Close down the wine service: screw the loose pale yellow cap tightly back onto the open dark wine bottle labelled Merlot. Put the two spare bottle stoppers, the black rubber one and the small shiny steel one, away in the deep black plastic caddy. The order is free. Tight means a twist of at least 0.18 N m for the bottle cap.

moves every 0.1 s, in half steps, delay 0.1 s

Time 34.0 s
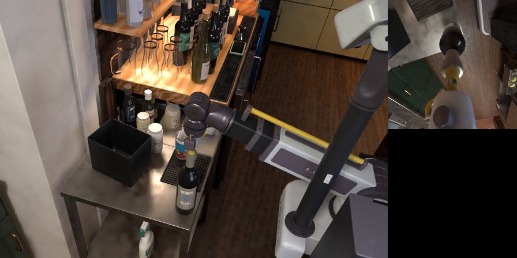C541 R518691437500600500588500453000e541649430

R498522500500540500500
hold
hold
hold
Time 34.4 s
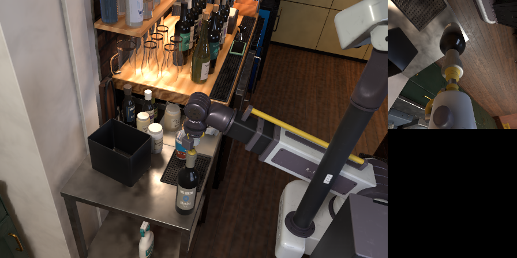C541 R518691437499600500579500439000e541649430

R498526500500512498500
R498530500500522498500
R498530500500528500500
R498530500500528500500
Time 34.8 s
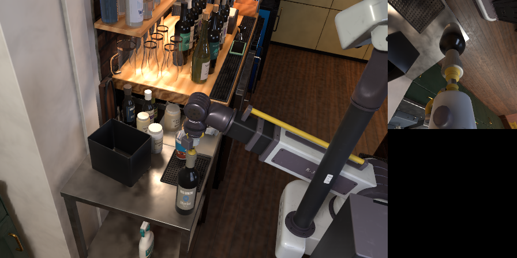C541 R518691437500600500573500431000e541649430

hold
hold
hold
R498522500500504498530
R498514500
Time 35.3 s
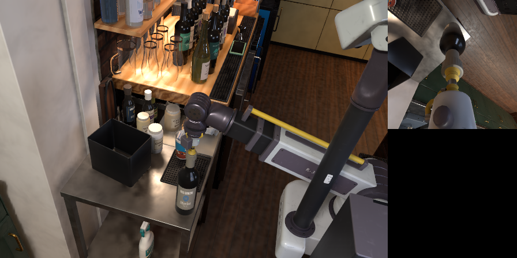C541 R518691437499600500568500427000e541649430

R498506500
R498498500
R498490500
R500484500
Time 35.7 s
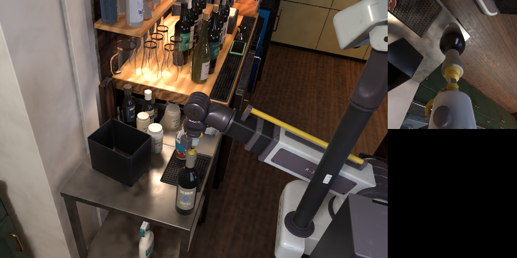C541 R518690437500600500567500426040e541648430

R500482500
R500478500500500502500
R500464500502500508500
R500452500504500514500
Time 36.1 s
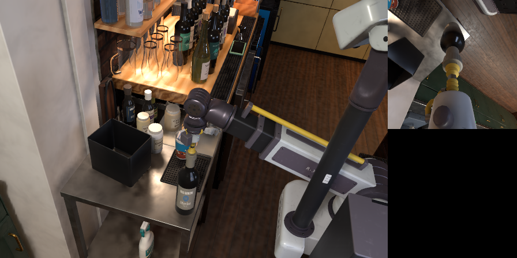C541 R518686437499600500567501426040e542644430

R500444500508500528500
R500442500512500542500
R502442500514500552500
R502444500514500552500
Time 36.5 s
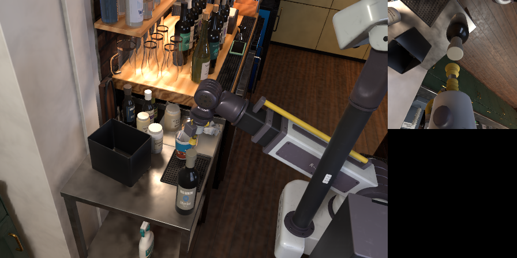C541 R518674437478597506565520426040e553636427

R500454500512500542500
R500468500508500530500
R500484500504500518500
R500494500
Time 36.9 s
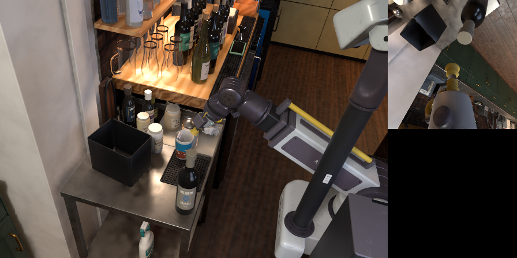C541 R518666437453587513557541428040e563635425

hold
hold
hold
hold
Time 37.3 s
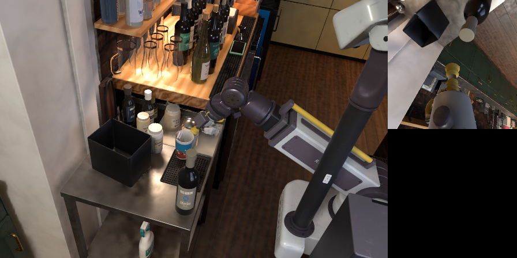C541 R518666437451586513556542428040e563635424

hold
hold
hold
hold
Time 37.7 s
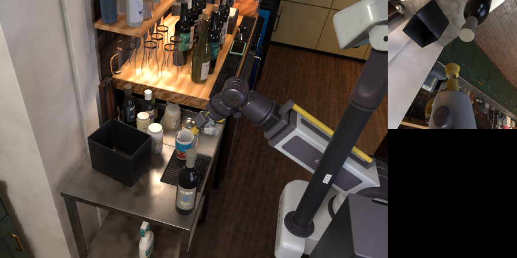C541 R518666437452586513556542428040e563635424

hold
hold
hold
hold
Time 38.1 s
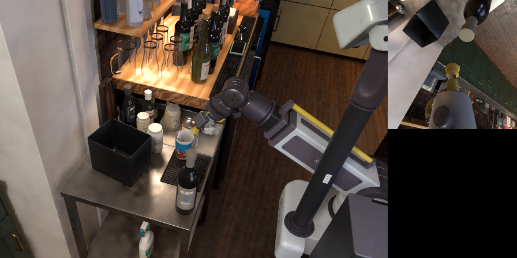C541 R518666437452587513556542428040e563635424

done
